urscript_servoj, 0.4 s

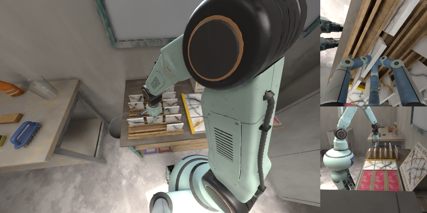R joints -30 23 123 -3 30 33, 347 207 107, -1 0 -100, 100 1 -1, 4, tips 0 -15 146, 6 6 143, -5 6 143. Torso joints 322. Base. Head -6 57. Camera 38 203 710, 54 -5 -84, -10 -100 0
servoj([-0.5302, 0.4075, 2.1476, -0.0543, 0.5321, 0.5710])
rq_move(247)
set_thumb([0.000, -0.015, 0.146])
set_index([0.006, 0.006, 0.143])
set_middle([-0.005, 0.006, 0.143])
set_torso([0.322])
set_base([0.000, 0.000, 0.0000])
set_head([-0.0992, 1.0014])

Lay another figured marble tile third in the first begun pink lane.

servoj([-0.5350, 0.2752, 2.1072, -0.0426, 0.7042, 0.5612])
rq_move(234)
set_thumb([0.000, 0.009, 0.131])
set_index([-0.015, -0.008, 0.126])
set_middle([0.011, -0.010, 0.129])
set_head([-0.0964, 1.0012])
